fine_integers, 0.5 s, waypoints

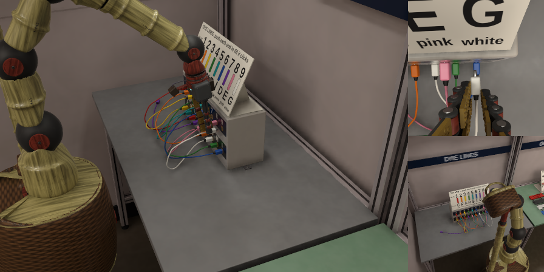R 539 -34 1014, 16 0 -99, -1 -100 -1, 13. Base. Camera 83 -1185 1737, 31 80 -52, 93 -38 -3
53869,-3413,101394,-31253,129,-2593,1271,0,0,0

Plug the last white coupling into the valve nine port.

53964,-3418,101246,-31253,120,-2588,0,13,-1,-4
